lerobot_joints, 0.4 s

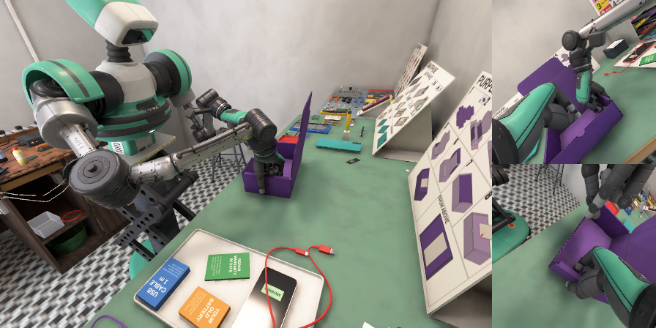R joints 69 28 -58 81 80 -86 -49, 529 -72 18, 1 -22 -98, -6 97 -22, 2, tips 15 32 125, 17 54 123, 7 45 65, -10 42 58, -22 42 52. L joints 20 13 -36 135 -6 -75 22, 468 2 113, 46 -15 -87, -82 30 -49, 0, tips 7 -47 122, 18 -42 122, 6 -44 74, -10 -41 66, -22 -39 59. Torso joints 230. Base. Camera 696 -570 395, -35 80 -49, 93 36 -8
{"right_j1.pos": 68.8, "right_j2.pos": 27.5, "right_j3.pos": -57.8, "right_j4.pos": 81.3, "right_j5.pos": 79.8, "right_j6.pos": -85.9, "right_j7.pos": -48.7, "right_grip.pos": 2, "right_thumb_x.pos": 15.2, "right_thumb_y.pos": 32.2, "right_thumb_z.pos": 124.7, "right_index_x.pos": 16.6, "right_index_y.pos": 53.9, "right_index_z.pos": 123.4, "right_middle_x.pos": 6.7, "right_middle_y.pos": 44.8, "right_middle_z.pos": 65.3, "right_ring_x.pos": -10.2, "right_ring_y.pos": 42.4, "right_ring_z.pos": 57.7, "right_little_x.pos": -21.7, "right_little_y.pos": 41.6, "right_little_z.pos": 52.2, "left_j1.pos": 20.2, "left_j2.pos": 12.5, "left_j3.pos": -35.9, "left_j4.pos": 135.2, "left_j5.pos": -6.3, "left_j6.pos": -75.3, "left_j7.pos": 22.2, "left_grip.pos": 0, "left_thumb_x.pos": 7.4, "left_thumb_y.pos": -46.6, "left_thumb_z.pos": 122.3, "left_index_x.pos": 18.2, "left_index_y.pos": -42.2, "left_index_z.pos": 122.5, "left_middle_x.pos": 6.0, "left_middle_y.pos": -43.7, "left_middle_z.pos": 73.9, "left_ring_x.pos": -9.9, "left_ring_y.pos": -40.6, "left_ring_z.pos": 66.1, "left_little_x.pos": -21.6, "left_little_y.pos": -39.5, "left_little_z.pos": 59.2, "t1.pos": 229.5, "forward.pos": 0.0, "left.pos": 0.0, "turn_left.pos": 0.0}

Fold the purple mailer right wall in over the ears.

{"right_j1.pos": 68.6, "right_j2.pos": 27.6, "right_j3.pos": -57.8, "right_j4.pos": 81.3, "right_j5.pos": 79.8, "right_j6.pos": -85.7, "right_j7.pos": -48.8, "right_grip.pos": 0, "right_thumb_x.pos": 15.3, "right_thumb_y.pos": 38.1, "right_thumb_z.pos": 123.3, "right_index_x.pos": 16.6, "right_index_y.pos": 54.5, "right_index_z.pos": 123.4, "right_middle_x.pos": 6.6, "right_middle_y.pos": 44.8, "right_middle_z.pos": 65.0, "right_ring_x.pos": -10.3, "right_ring_y.pos": 42.8, "right_ring_z.pos": 57.3, "right_little_x.pos": -21.3, "right_little_y.pos": 41.6, "right_little_z.pos": 52.1, "left_j1.pos": 16.2, "left_j2.pos": 10.2, "left_j3.pos": -56.6, "left_j4.pos": 127.5, "left_j5.pos": -52.2, "left_j6.pos": -70.7, "left_j7.pos": 60.9, "left_grip.pos": 0, "left_thumb_x.pos": 15.3, "left_thumb_y.pos": -41.9, "left_thumb_z.pos": 124.5, "left_index_x.pos": 17.1, "left_index_y.pos": -50.5, "left_index_z.pos": 125.2, "left_middle_x.pos": 6.3, "left_middle_y.pos": -43.1, "left_middle_z.pos": 73.1, "left_ring_x.pos": -9.9, "left_ring_y.pos": -40.6, "left_ring_z.pos": 65.4, "left_little_x.pos": -21.4, "left_little_y.pos": -39.5, "left_little_z.pos": 59.2, "t1.pos": 229.5, "forward.pos": 0.0, "left.pos": 0.0, "turn_left.pos": 0.0}
